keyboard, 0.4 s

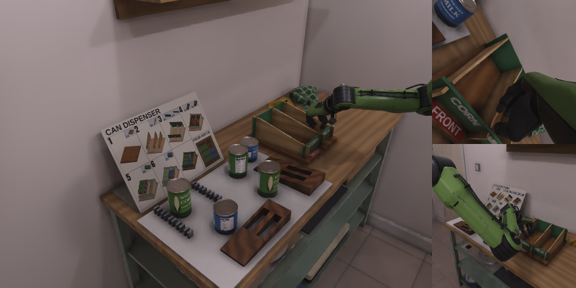R 398 614 1145, 31 88 37, -74 -2 67, 16, tips 15 32 124, 24 62 125, 7 63 125, -10 40 66. Base. Camera 1541, -1 52 86, 100 2 0

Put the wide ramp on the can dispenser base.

> r4 x1
